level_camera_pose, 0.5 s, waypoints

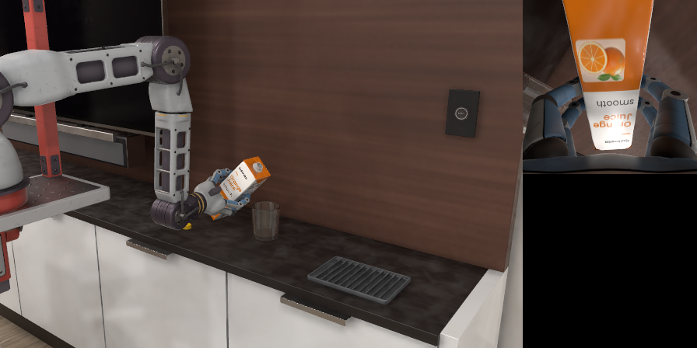R -75 450 1447, 60 0 80, -55 -72 42, 61, tips 18 -38 146, 18 40 146, -18 40 147, -18 -37 146. Base. Camera 572, 0 27 96, 100 0 0
R481612612560500580445428542061t500500500i500500500m500500500r500500500 B500500500

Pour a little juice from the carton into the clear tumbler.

R484608610560500580436440548046t500521495i501472493m501471495r501530492
